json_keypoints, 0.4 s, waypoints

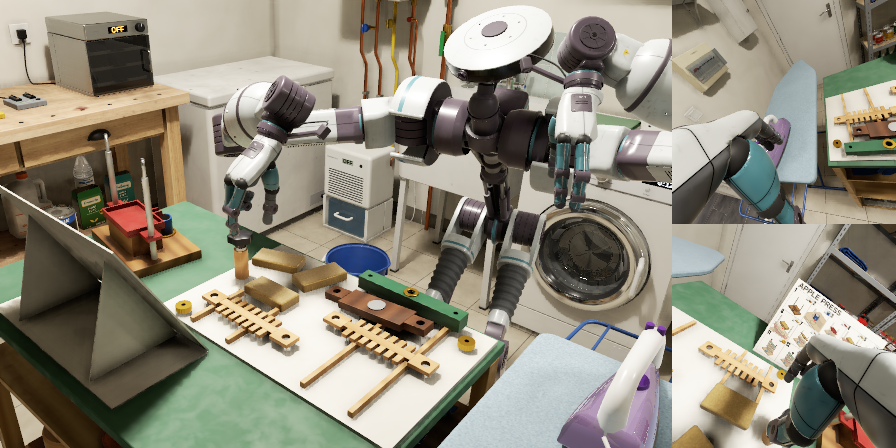R 733 -278 158, 5 -2 -100, 98 -20 5, 42, tips 22 15 153, 22 101 155, 8 54 93. L 514 252 286, 0 0 -100, -94 -34 0, 119, tips 21 14 152, 30 -130 154, 6 -130 154. Camera 1583 394 684, -78 -44 -44, -50 87 3
{"right": {"points": [726.7, -275.7, 277.4, 702.2, -271.5, 156.0, 762.9, -284.0, 159.1], "thumb": [21.5, 15.0, 153.2], "index": [21.8, 100.6, 154.6], "middle": [8.5, 54.2, 93.1]}, "left": {"points": [514.8, 251.9, 405.6, 449.1, 228.1, 285.7, 579.8, 275.5, 285.4], "thumb": [21.4, 13.5, 151.9], "index": [29.9, -129.6, 153.6], "middle": [5.8, -130.1, 154.5]}}

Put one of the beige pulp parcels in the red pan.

{"right": {"points": [740.0, -221.5, 212.7, 716.4, -217.1, 91.1, 777.5, -228.0, 94.8], "thumb": [21.4, 14.2, 153.2], "index": [21.9, 100.8, 154.6], "middle": [8.5, 54.2, 92.8]}, "left": {"points": [514.5, 251.7, 405.8, 448.9, 227.8, 286.0, 579.6, 275.2, 285.6]}}
